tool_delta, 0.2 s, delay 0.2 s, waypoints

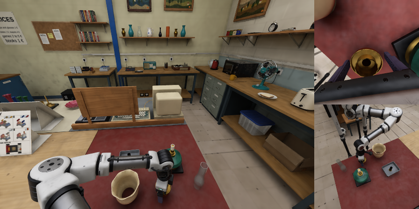R 30 650 294, 0 100 0, 27 0 96, 100. Base. Camera 1498, 0 49 87, 100 0 0

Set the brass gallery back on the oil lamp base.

R500500500500500500497 B500500500
